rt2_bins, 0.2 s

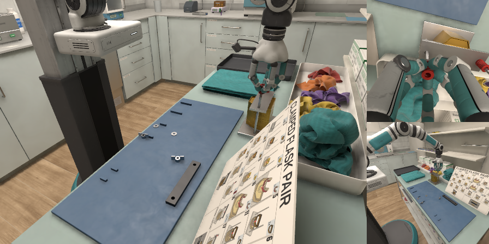R 743 -61 200, -3 2 -100, 77 64 -1, 13, tips 0 -15 146, 14 -5 146, 9 11 146, -9 12 145, -14 -5 147. Base. Camera 739 -759 496, -31 78 -54, 94 35 -4

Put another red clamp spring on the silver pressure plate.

0 128 128 123 128 128 128 255 128 128 128 128 128 128 128 128 128 128 128 128 128 128 128 128 128 128
